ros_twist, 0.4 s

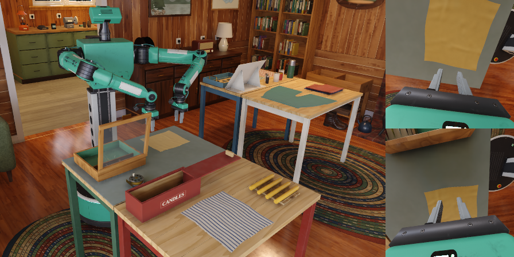R 524 114 897, -1 -1 -100, -98 -22 1, 36. L 486 331 899, 1 -5 -100, -97 -22 0, 36. Base. Camera 2240 -627 1696, -79 48 -39, 51 86 4

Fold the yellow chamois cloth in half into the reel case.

right_twist: {linear: {x: -0.005, y: 0.014, z: -0.119}, angular: {x: 0.01, y: 0.00, z: -0.05}}
right_gripper: {position: 0.036}
left_twist: {linear: {x: -0.006, y: -0.004, z: -0.117}, angular: {x: 0.01, y: 0.00, z: -0.03}}
left_gripper: {position: 0.036}
cmd_vel: {linear: {x: 0.000, y: 0.000}, angular: {z: 0.000}}
